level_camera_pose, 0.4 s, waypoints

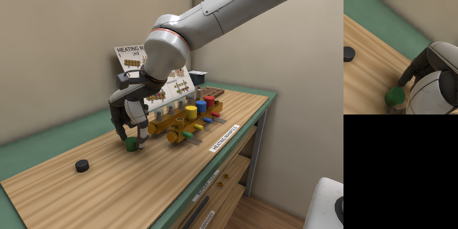R -120 280 462, 0 100 0, -77 0 63, 31, tips 21 30 176, 21 103 178, 9 62 105, -14 57 93, -31 55 85. Base. Camera 321, -1 41 91, 100 2 0
R470570365500600500423500563031t500500500i500500500m500500500r500500500l500500500 B500500500

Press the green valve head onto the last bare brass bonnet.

R470572366500600500422500563030
